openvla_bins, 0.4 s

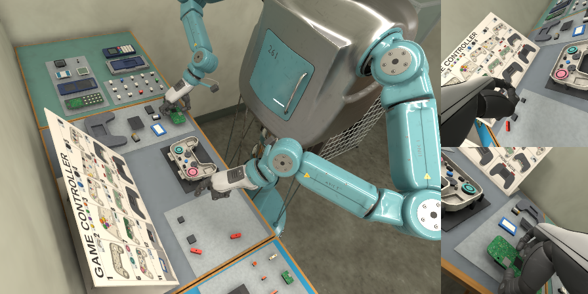R -164 -121 1052, -15 64 75, -87 27 -41, 25, tips 17 19 106, 16 75 108, 6 44 67. L 2 132 746, -15 64 76, 98 1 18, 0, tips 33 -78 95, 29 -109 121, 5 -40 64. Base. Camera 756, 15 -64 -76

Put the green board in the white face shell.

129 122 120 128 128 128 28 128 128 128 128 128 128 128 128 127 128 128 128 128 128 128 0 128 128 128 128 128 128 128 128 128 128 128 128
